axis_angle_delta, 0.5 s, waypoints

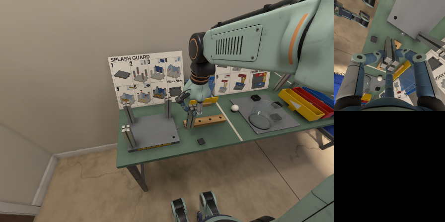R 383 16 190, 1 -2 -100, 100 0 1, 28, tips 0 -19 145, 20 11 146, -20 12 146. Base. Head -12 48. Camera 61 194 574, 65 -14 -74, -21 -98 0

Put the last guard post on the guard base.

position: -1.8 6.9 -0.6; rotation: 0.96 0.27 0.07 0.4; gripper: 1.3; thumb: 0.0 1.3 -0.6; index: -2.1 -1.0 -1.1; middle: 2.2 -1.0 -1.2
base: 0.0 0.0 0.0
head: 0.2 0.0
